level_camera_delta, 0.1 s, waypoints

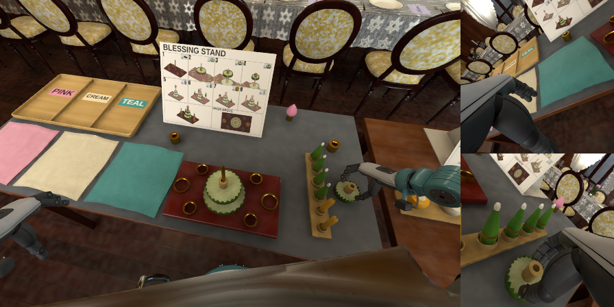R 385 565 264, -17 98 -5, -31 0 95, 49, tips 15 15 125, 21 79 125, 4 79 125. L -409 464 118, 0 100 0, 14 0 -99, 96, tips 15 12 123, 21 -106 124, 4 -106 125. Base. Head -8 55. Camera 609, 0 82 57, 100 0 0

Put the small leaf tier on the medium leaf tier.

R500500500500500499493t500505500i500495500m500495500 L500500500 B500500500 E503500
